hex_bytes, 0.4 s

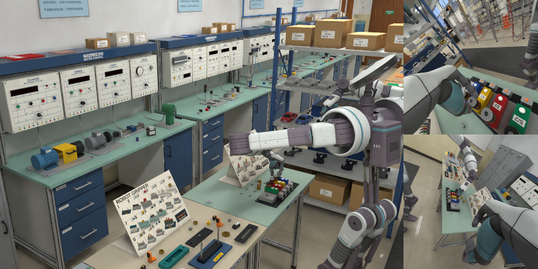R 882 785 2517, 0 100 0, -93 0 -36, 22, tips 24 29 133, 25 88 135, 9 54 92. L 473 1056 2197, 0 100 0, -91 0 -42, 0, tips 6 -43 153, 38 -70 155, 9 -55 87. Base. Camera 1169, 0 34 94, 100 0 0

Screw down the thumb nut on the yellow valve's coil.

800800800800800800D0D800800800800800800800800800800800800800800800E4887988A80078D77E804800800800800800800
